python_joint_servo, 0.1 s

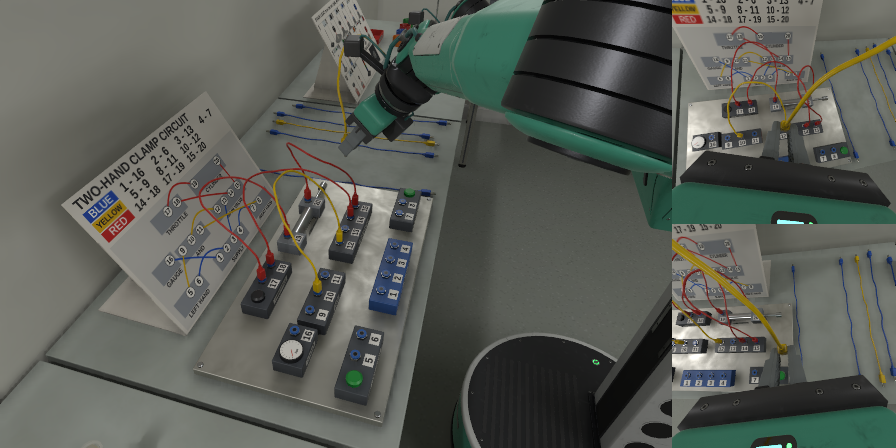R joints 55 34 -49 128 42 -105 56, 559 -134 253, 58 9 -81, 15 -99 0, 12. L joints 124 39 -123 121 72 -52 72, 597 131 296, 56 -17 -81, -30 -96 0, 12. Torso joints 658. Base. Camera 420 770 684, 23 -73 -65, -95 -30 -1
right.servo_j([0.961, 0.596, -0.857, 2.226, 0.724, -1.828, 0.982])
right.gripper.move(0.012)
left.servo_j([2.166, 0.680, -2.139, 2.105, 1.249, -0.915, 1.259])
left.gripper.move(0.012)
torso.move(0.658)
base.move(0.000, 0.000, 0.000)

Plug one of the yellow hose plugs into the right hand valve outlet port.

right.servo_j([0.959, 0.599, -0.855, 2.224, 0.726, -1.824, 0.979])
right.gripper.move(0.000)
left.servo_j([2.165, 0.675, -2.138, 2.101, 1.250, -0.915, 1.259])
left.gripper.move(0.000)
base.move(-0.021, 0.035, 0.000)
